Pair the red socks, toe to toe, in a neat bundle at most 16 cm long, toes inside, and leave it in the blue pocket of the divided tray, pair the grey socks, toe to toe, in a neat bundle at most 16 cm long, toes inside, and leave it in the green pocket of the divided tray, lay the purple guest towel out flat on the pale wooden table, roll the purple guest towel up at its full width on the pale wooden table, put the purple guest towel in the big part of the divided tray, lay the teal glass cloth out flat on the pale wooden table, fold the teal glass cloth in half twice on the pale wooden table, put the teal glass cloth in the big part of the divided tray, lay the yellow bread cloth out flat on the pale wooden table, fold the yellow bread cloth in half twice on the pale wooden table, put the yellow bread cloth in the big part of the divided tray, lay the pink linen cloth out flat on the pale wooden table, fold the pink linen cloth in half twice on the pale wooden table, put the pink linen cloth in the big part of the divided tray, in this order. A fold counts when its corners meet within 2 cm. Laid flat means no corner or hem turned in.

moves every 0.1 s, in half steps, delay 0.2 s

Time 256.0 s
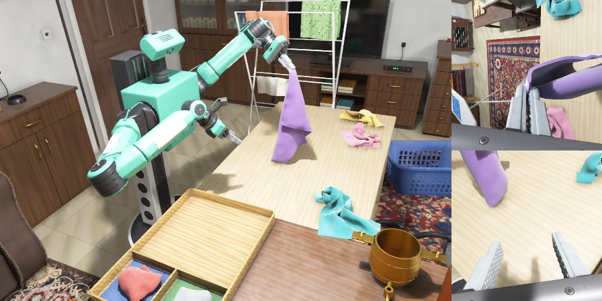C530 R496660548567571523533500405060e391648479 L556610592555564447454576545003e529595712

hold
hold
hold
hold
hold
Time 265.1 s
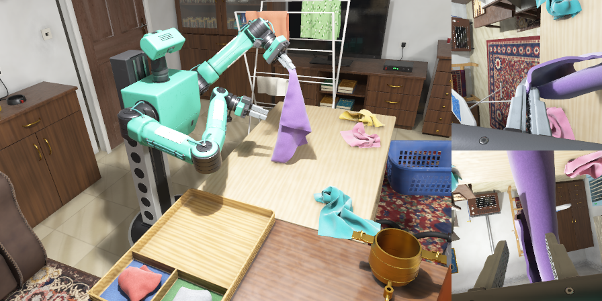C530 R530658594591535477524501597045e466657516 L556610593555564447454576545003e529595712

R526504478500514500500e502470502
R531504475500518500496e505458503
R534512476500514500500e502462502
R534508478502510498500e498456498 Le502498498
R531512483e495460495
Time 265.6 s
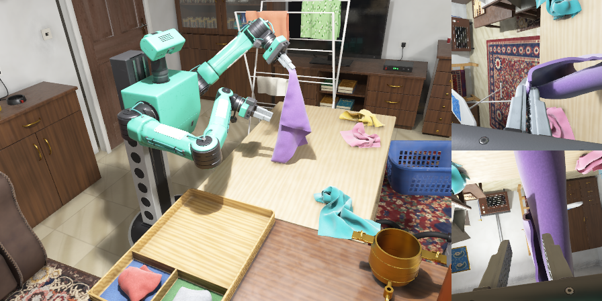C530 R536660589588535467535500594037e467649517 L556610593555564447454576545003e529595712

R530514485e493464495
R530508489e496460499
R529512490e496466501
R521508493e498478502
R511508496
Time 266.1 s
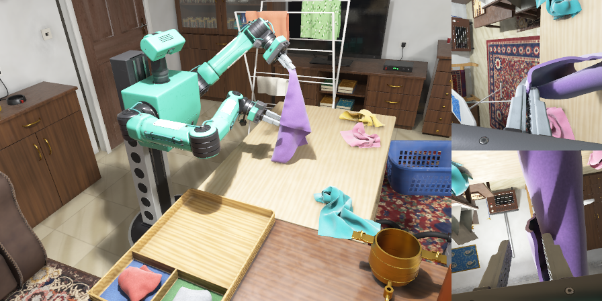C530 R545663585587534465537499593037e466639517 L557610593555564447454576545003e529595712

R505502497
hold
hold
hold
hold
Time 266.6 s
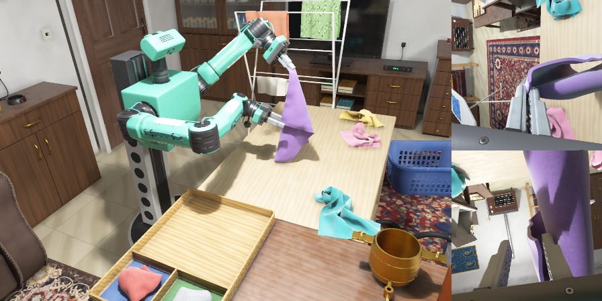C530 R548665584587534465537499593037e466638517 L556610593555564447454576545003e529596712

hold
hold
hold
hold
hold
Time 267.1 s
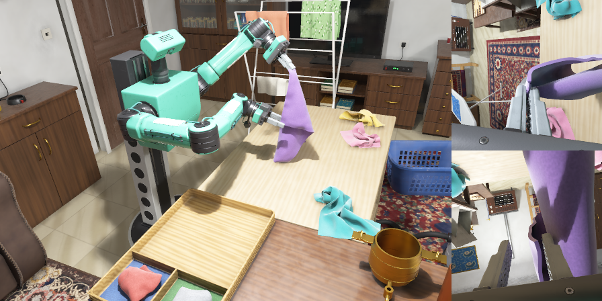C530 R548665584587534465537499593037e466638517 L556610593555564447454576545003e529596712

hold
hold
hold
R498498500500500500489
hold
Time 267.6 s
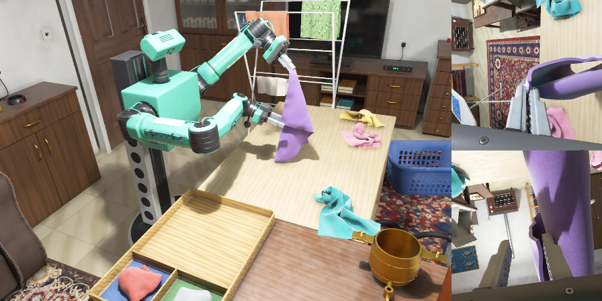C530 R548665584587534465537499593037e466638517 L556610593555564447454576545003e529596712

hold
R496496499500500500488
hold
hold
R498498500500500500486
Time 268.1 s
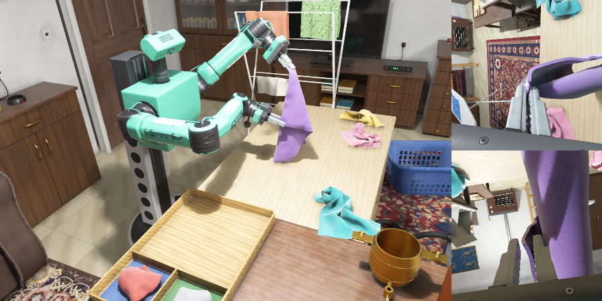C530 R548665584587534465537500593014e466638517 L557610593555564447454576545003e529596712

hold
hold
hold
hold
hold
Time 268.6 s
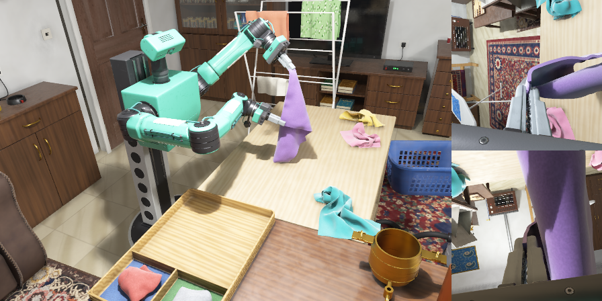C530 R548664584587535465537500593003e466638517 L556610593555564447454576545003e529596712

hold
hold
hold
hold
hold
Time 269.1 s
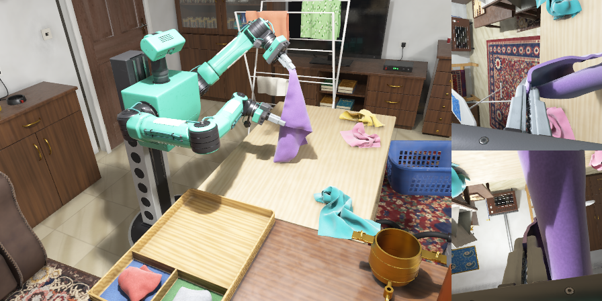C530 R548665584587535465537500593003e466638517 L556610593555564447454576545003e529596712

hold
hold
hold
hold
hold
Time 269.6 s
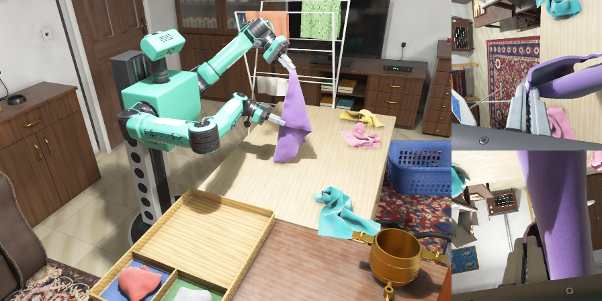C530 R548665584587535465537500593003e466638517 L556610593555564447454576545003e529596712

hold
hold
hold
hold
hold
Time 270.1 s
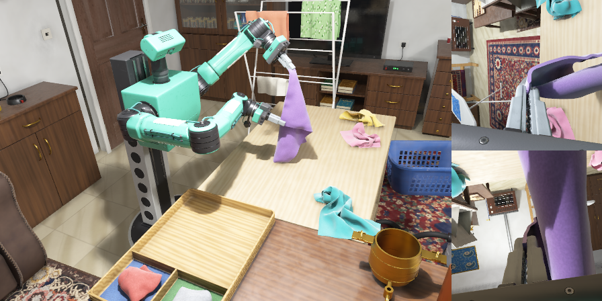C530 R548665584587535465537500593003e466638517 L556610593555564447454576545003e529596712

hold
hold
hold
R496496489495496503500 L502498498
R495492477490492508500 L506498499500498502500
R496484462484488514500 L512500497500496502500
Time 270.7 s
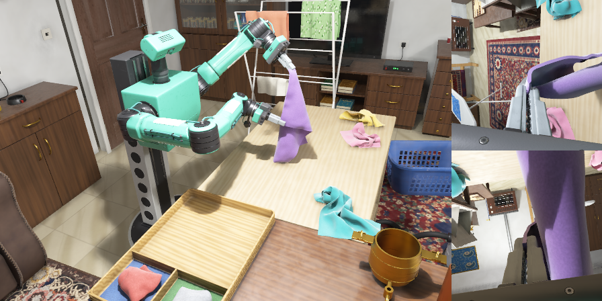C530 R548665584587535465537500593003e466638516 L557610593555564447454576545003e529596712

R496480454481486516500 L514502497502494502500
R497476449479484519500 L516502497502494502500
R498476451479482519500 L518502496502494502500
R498476453477482519500e457462470 L518502496502494502500
R497476456477482519500 L518502496502494502500
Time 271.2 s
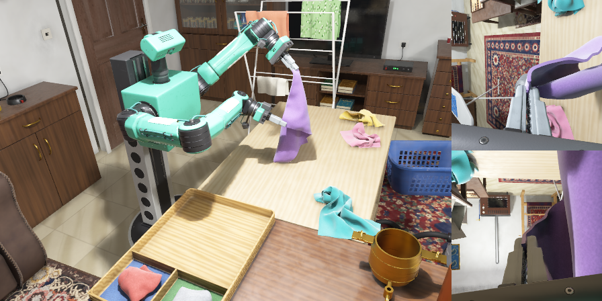C530 R548660574586541470525519595003e456630507 L561610592556566450450575543003e530596709

R498474460477484519500 L516500497502496502500
R498474462479484519500 L518502496503496503500
R500468461477484519500 L520502496501494504500
R499464459477482519500 L520502496500494502500
R500464461477482519500 L518502496502494502500
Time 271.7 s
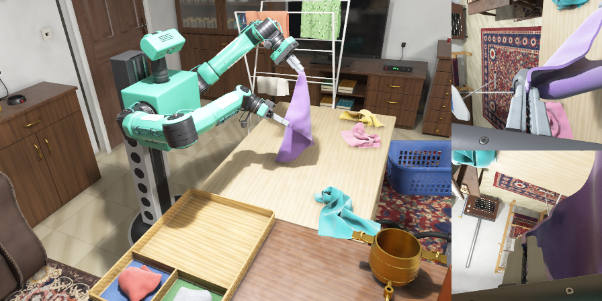C530 R548655563582550473505540592003e446621502 L566611591557568454447573542003e531596706

R502466463479482519500 L516502499502494502500
R505462464477484519500e480466502 L518504498502494502500
R505460466477484519500 L518504500502494502500
R508458470477482519500 L518504500503494503500e501498485
R510456469477482519500 L518504500501494504500e501498487
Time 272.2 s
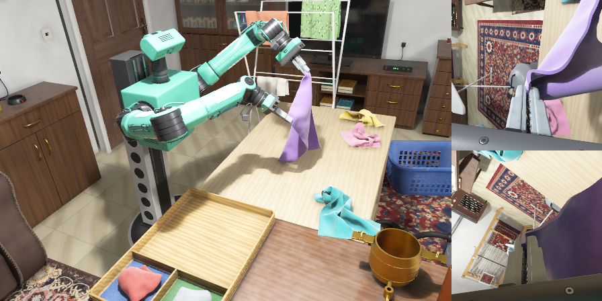C530 R549645552577559475484556581003e439613502 L572613590558570458443572541003e532596703

R510456471477484519500 L518504498500494502500
R511458477477484519500 L518504498500494502500
R513456483477484519500 L518502498503494503500
R514454489477482519500 L518502498503494503500
R516452488477482519500 L518504498
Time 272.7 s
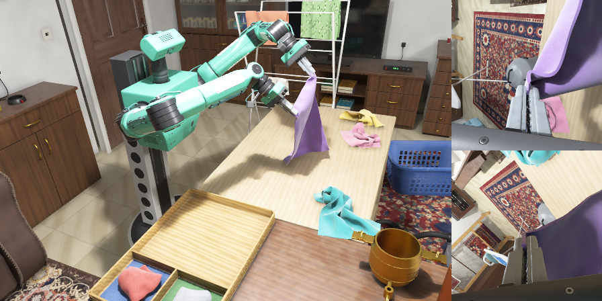C530 R552635545569567474462565565003e439606505 L577614590558572462440570538003e532596700

R516450488477484517500 L518506500500494502500
R516450488477484517500 L518504500500494502500
R512450489479484517500 L516502499502494502500
R510456492483486516500 L514500499502496502500
R507468494486490511500 L510500498500496502500
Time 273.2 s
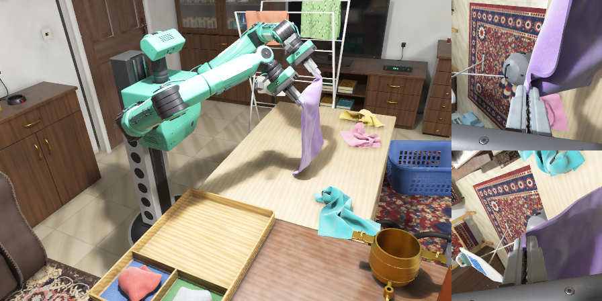C530 R556623542562572470442568545003e444599513 L583616589559573465436568536003e533596696

R503482497491494506500
hold
hold
hold
hold
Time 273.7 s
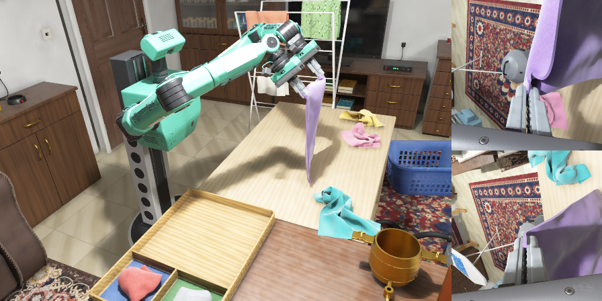C530 R558617541559574467435567535003e446597516 L585616589559574467435567535003e533597695

hold
hold
hold
hold
hold
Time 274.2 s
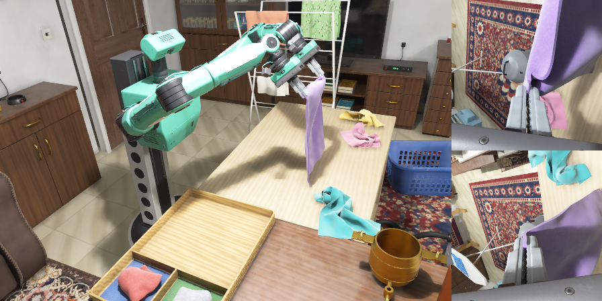C530 R558617541559574467435567535003e446597516 L585616589559574467435567535003e533597695

hold
hold
hold
hold
hold
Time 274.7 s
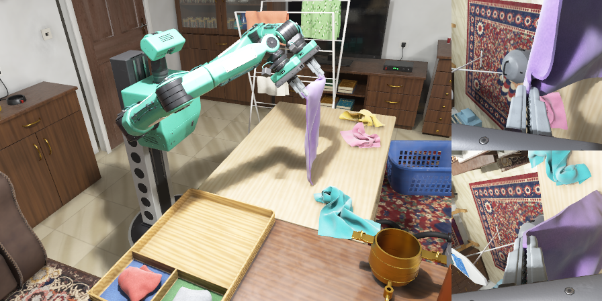C530 R558617541559574468435567535003e446598516 L585616589559574467435567535003e533597695

hold
hold
hold
hold
hold
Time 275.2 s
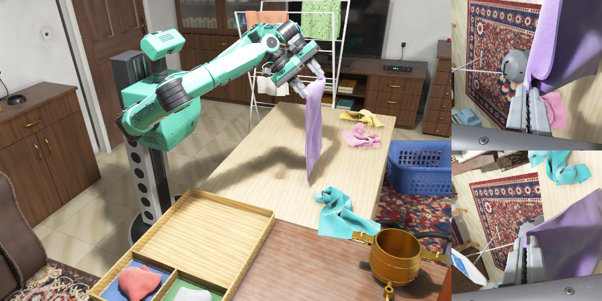C530 R558617541559574467435567535003e446598516 L585616589559574467435567535003e533597695

hold
hold
hold
hold
hold
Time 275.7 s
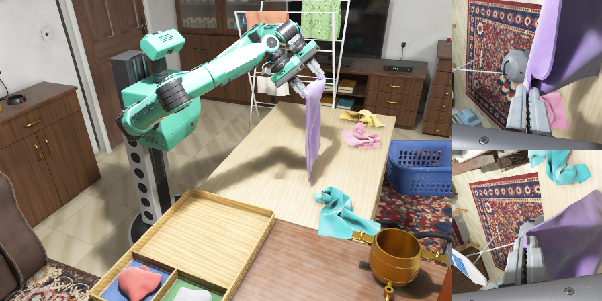C530 R558617541559574467435567535003e446598516 L585616589559574467435567535003e533597695

hold
hold
hold
hold
hold
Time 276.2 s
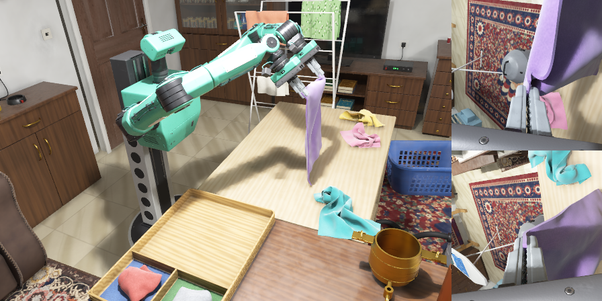C530 R558617541559574467435567535003e446598516 L585616589559574467435567535003e533597695

hold
hold
hold
hold
hold
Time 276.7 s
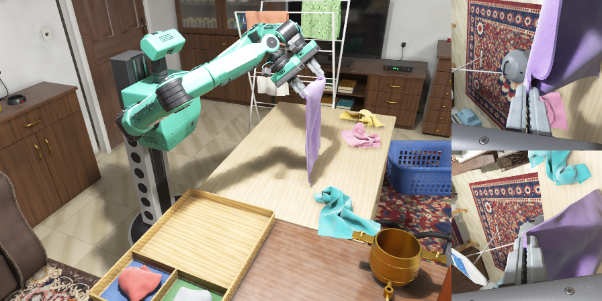C530 R558617541559574467435567535003e446598516 L585616589559574467435567535003e533597695

hold
R496496499 L498496500
R496486499e502488502 L498488500e499486494
R498472500e502472502 L496472501e499470496
R497454503e505458503 L497454503e501458496
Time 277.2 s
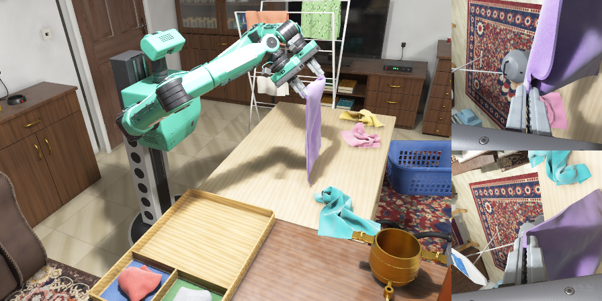C530 R558617541559574467435567535003e446597516 L585616589559574467435567536003e533596695

R497446503e505456503 L497444503e503456493
R498444500e505456503 L498444500e500456492
R498448498e505458503 L498448500e500456492
R498456498e504460501 L498456500e503460493
R496454501e504460501 L496454501e503460493
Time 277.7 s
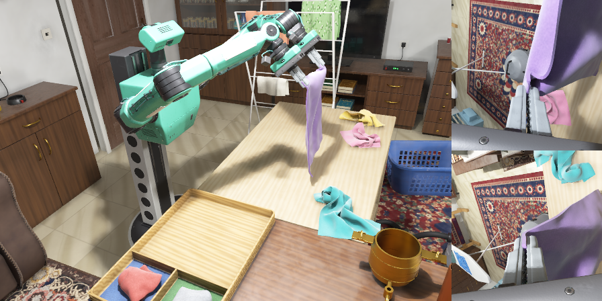C530 R558605541559574468435567535003e446585517 L585604589559574467435567536003e533584695

R497454503e504460501 L496454501e503460493
R496456501e504460501 L496454501e503458493
R498464500e504462499 L498464500e503460495
R498480500e505476497 L498480500e503474497
hold
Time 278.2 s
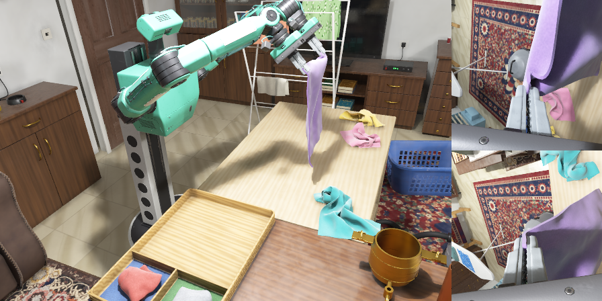C530 R558594541559574467435567535003e446573517 L585593589559574467435567536003e533572695

hold
hold
R496494501
hold
hold
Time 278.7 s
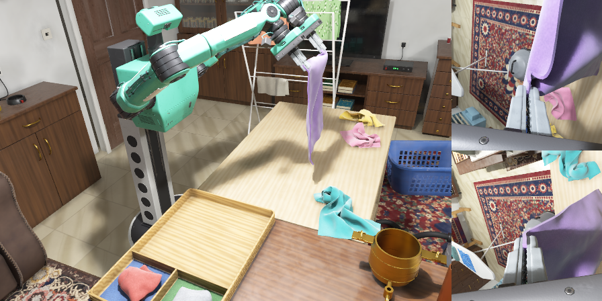C530 R558593541559574468435567535003e446572516 L585592589559574467435567535003e533571696

hold
hold
hold
hold
hold
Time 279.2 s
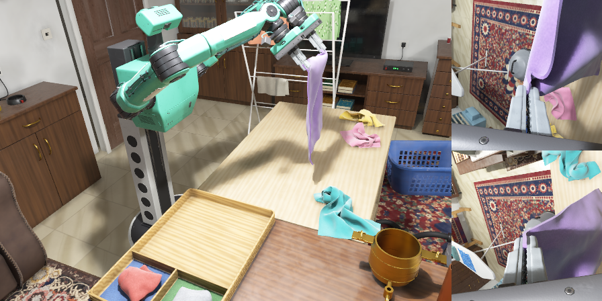C530 R558592541559574467435567535003e446572517 L585591589559574467435567535003e533571695

R506514491 L505514493
R514534481 L511534485
R520556471 L519560473
R520568467 L522572467502500500500
R514574470 L518576468e518528470
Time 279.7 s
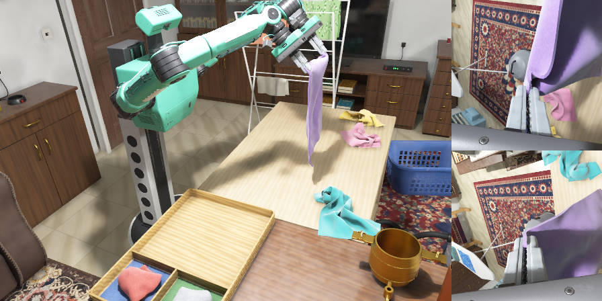C530 R560597538559574467435567535003e447575515 L586596587559574467435567535003e535574693

R509572474 L509570474e515524474
R500568480 L498568482500500500500e514526481
R492568481 L491568488e513528485
R483562489500500500500 L488562490e512524489
R476556495 L480560494e511522494
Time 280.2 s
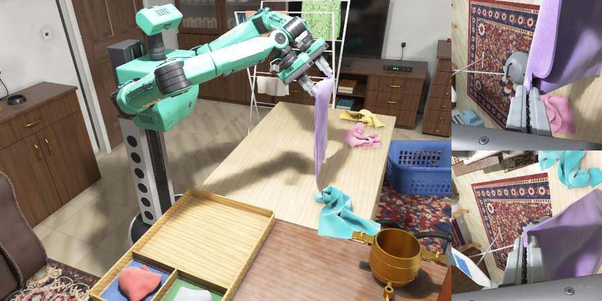C530 R564616531559574467435567535003e447584509 L590616580559574468435567536003e539580688

R463554500 L468554503e509518502
R452556506 L457550511e506514509
R450554513 L453550518500500502500
R451552519500500502500 L452550523
R452554525501500504500 L452552527503500503500
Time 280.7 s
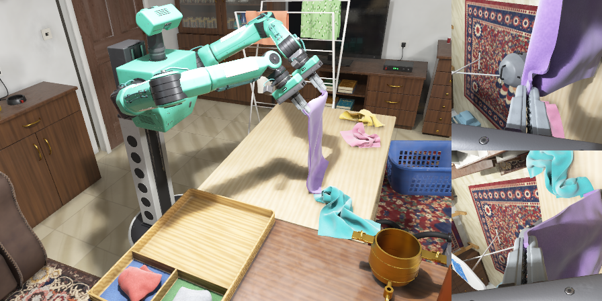C530 R556632531559574467435567536003e442589502 L583631580559574468435567536003e540584690

R451556527501500504500 L451552527
R449558531e492514490 L449554527503500503500e504512511
R448558534503500503500e494514491 L448556525e504512509
R446556534e496516491 L446558526501500504500e506516509
R446556532 L447560528
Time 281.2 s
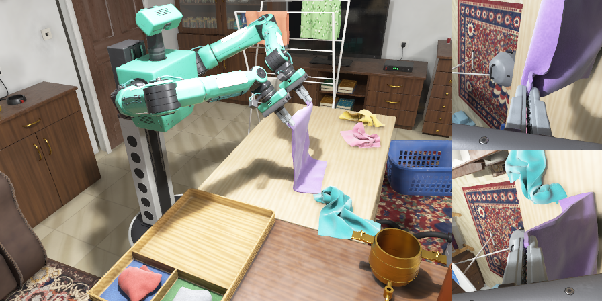C530 R543647537558575468434566536003e438593499 L570645586557576469434565537003e541587695

R447558530501498504500 L447560528503500503500
R449558529 L444558526
R447558530501500504500 L444560526503500503500
R445558530 L444560526
R447556528500500502500e505522497 L445558528501498504500e507522494
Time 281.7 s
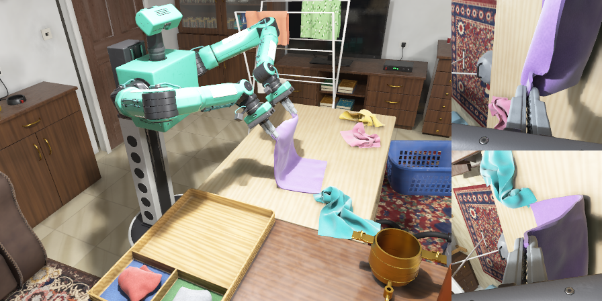C530 R530662545556577469433564537003e438599496 L557661593556577469433564538003e543593697

R449556527501500504500e505522497 L447556530e507520494
R449554529e510526498 L447558530503500503500
R449552531503500503500e512528499 L449558527
R453552528e512528499 L451554527503500503500
R452552527501500504500 L449552527
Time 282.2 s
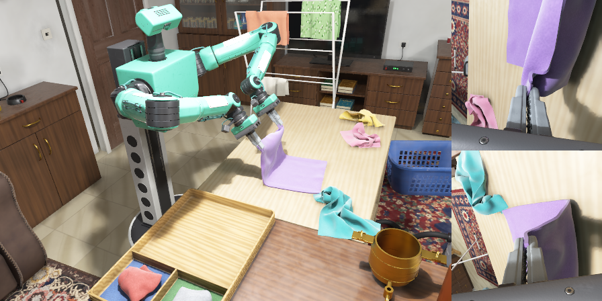C530 R517677553554578470431562538003e439605495 L543676600554579470431562538003e545599696

R451554527501498504500 L447550528501500504500
R450550525503500503500 L449548527501500504500
R452550523503500503500 L451548527503500503500
R454550522501500504500 L452550527503500503500
R456548522501500504500e516534507 L456548524503500503500
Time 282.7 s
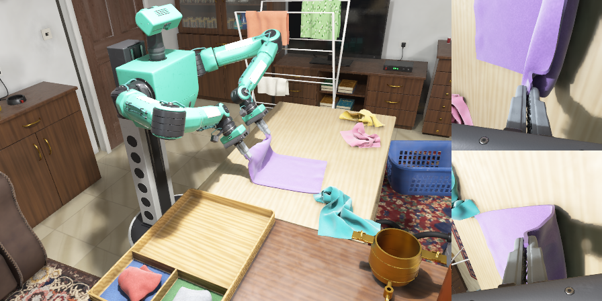C530 R504690559552580471430560539003e443614495 L531690607552580471430560539003e548608693

R458544521501500504500e513530505 L460544523503500503500
R459540519503500503500e509530504 L460542523501500504500e503532483
R459538519503500503500 L460540525501500504500
R463534518501500504500 L461536521503500503500
R465532518501498504500 L463536520503500503500
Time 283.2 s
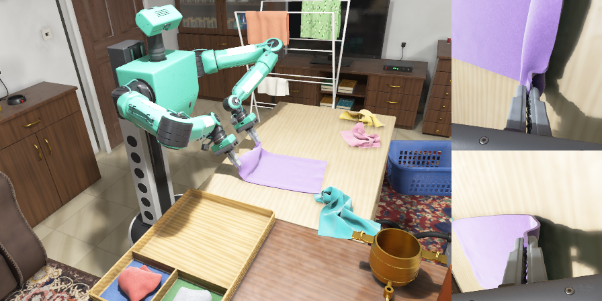C530 R494702564550582472428557540003e446622497 L520702613550582472428557540003e549617688

R467530517503500503500 L469532517503500503500
R466528515503500503500 L471528516
R472520512 L477522515
R482512510 L484514512500500502500
R489506506500500502500 L491506506
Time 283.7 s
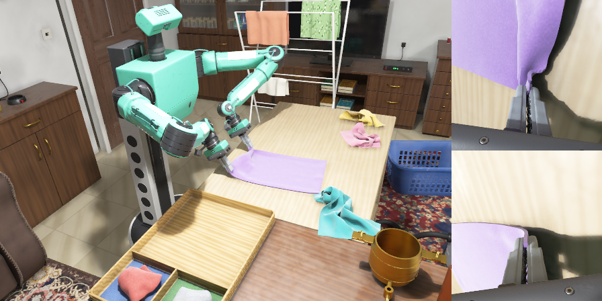C530 R485711569548584474427555541003e448630498 L512711618548584474427555541003e549626685

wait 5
L498500500
R498498502
hold
hold
hold
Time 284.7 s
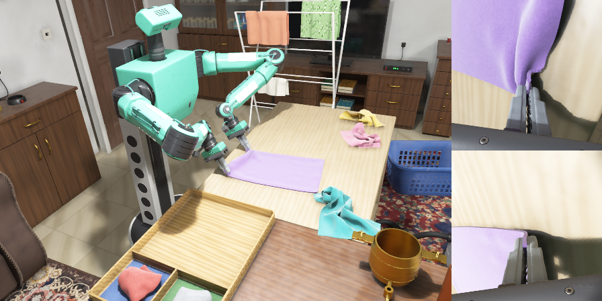C530 R484712570547584474426554541003e448631499 L511712618548584474427554541003e549627685

R498498502500500498515 L498498500500500500514
R497498503500500500521 L495496503500500502520
R491494508501500504500 L489494506501500506500
R486490511504500509500e502484500 L483490508504498509500
R479488515507500513500 L478488511507498513500
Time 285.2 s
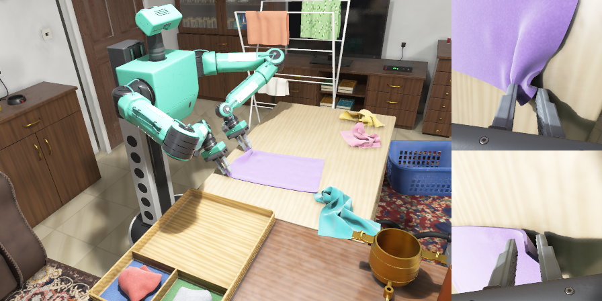C530 R483711570547584474426554541024e449631499 L510712619546585474426553541023e549626686

R474486514509500514505 L474484512507500515506e499476506
R478482511510500516500 L480480510510500516500
R485474505510500520504 L489476506512500520504
R491464504511500524500 L497468503513500524500
R493454506513500524504 L498456502511500524504
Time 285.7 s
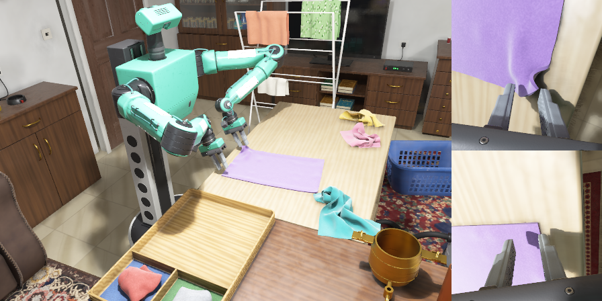C530 R478707573534592481420540544033e447626497 L505708621534592481419539545033e549620688

R495452505513500522500 L497448503511500522500
R497454503512500518500 L495446503510500520500
R500456500509500514500 L497446503509500514500
R504460499506500511504e487468497 L503448503506500509504
R507458496504500507500 L515444503504500507500e489460533
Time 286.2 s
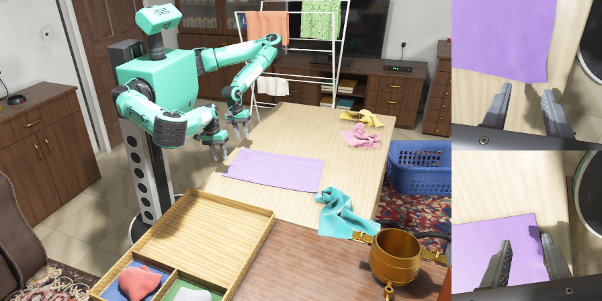C530 R478696574517598491414520547037e441616494 L505695622516598491414519547037e548608696

R509456494504500507500 L526440505504500507500
R510456492504500507500 L534434505504500507500
R516458490504500507504 L540436506506500507504
R518460488504500507500 L551436508506500507500
R519458486504500507500 L557436510504500507500
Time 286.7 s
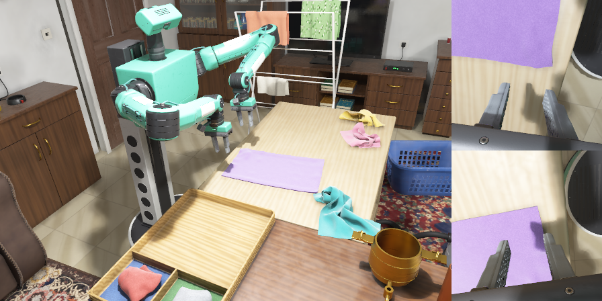C530 R481685572510599494413512548045e437609493 L512680623510599494413511548045e544599706

R521456483504500507500 L564432513504500507500
R523456481504500507504 L566428512504500507504e483482536
R524460479504500507500 L574426511504500507500
R526462480504500507500 L578426510505500505500
R523470485503500505500 L567440508505500505500
